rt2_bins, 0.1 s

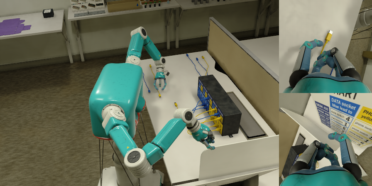R 531 -336 1024, 64 0 -77, -77 0 -64, 0, tips 0 17 96, 19 0 123, 0 -16 69, -18 0 123. L 207 496 752, 4 -64 -77, 4 -76 64, 0, tips 0 -18 96, 18 0 123, 0 16 68, -19 0 123. Base. Camera 394 -1317 2014, -16 80 -58, 99 14 -7

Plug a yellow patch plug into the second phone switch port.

0 128 128 128 128 128 128 255 128 128 128 128 128 128 128 128 128 128 128 128 125 120 124 128 128 128 255 128 128 128 128 128 128 128 128 128 128 128 128 128 128 128
